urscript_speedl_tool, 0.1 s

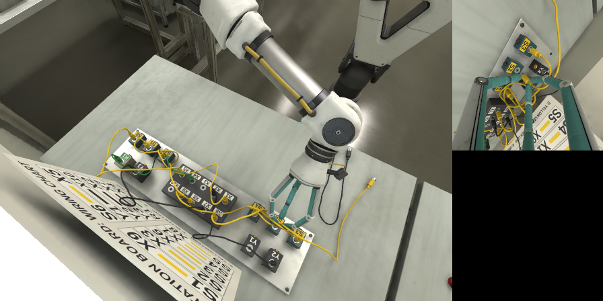R 130 591 98, -29 79 -54, -38 -61 -70, 18, tips 0 -22 200, 9 8 199, -8 8 199. Base. Camera 688, -2 89 46, 100 2 0

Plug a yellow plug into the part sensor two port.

speedl(in_tool([-0.007, -0.005, 0.011, 0.10, -0.01, 0.51]), a=5)
rq_move(251)
set_thumb([0.000, 0.000, 0.000])
set_index([0.000, 0.000, 0.000])
set_middle([0.000, 0.000, 0.000])
set_base([0.000, 0.000, 0.00])
